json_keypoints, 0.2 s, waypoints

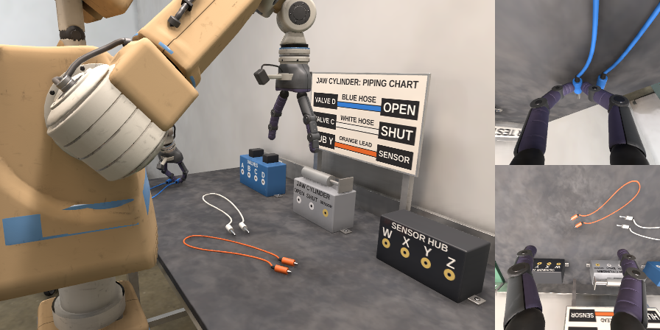R 404 -67 290, 0 0 -100, 0 100 0, 126, tips 0 -74 146, 0 74 147. L 382 634 21, 31 32 -90, -72 69 0, 8, tips 0 13 146, 0 -12 146. Base. Camera -28 -675 426, 46 85 -25, 88 -48 1
{"right": {"points": [404.4, -67.0, 409.9, 404.2, -140.3, 290.1, 404.2, 5.8, 289.8], "thumb": [0.0, -74.4, 146.1], "index": [0.0, 73.6, 146.7]}, "left": {"points": [344.6, 595.4, 129.0, 371.3, 643.3, 21.3, 391.8, 623.8, 21.4], "thumb": [0.0, 13.1, 145.6], "index": [0.0, -11.8, 146.2]}, "base": [0.0, 0.0, 0.000]}

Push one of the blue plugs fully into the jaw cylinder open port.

{"right": {"points": [404.1, -67.1, 409.9, 404.1, -140.3, 290.0, 404.1, 5.8, 289.8]}, "left": {"points": [343.8, 595.2, 143.9, 373.6, 640.3, 36.3, 388.0, 626.5, 36.4], "thumb": [0.0, 2.5, 141.2], "index": [0.0, 3.7, 139.7]}, "base": [0.2, -0.1, 0.000]}
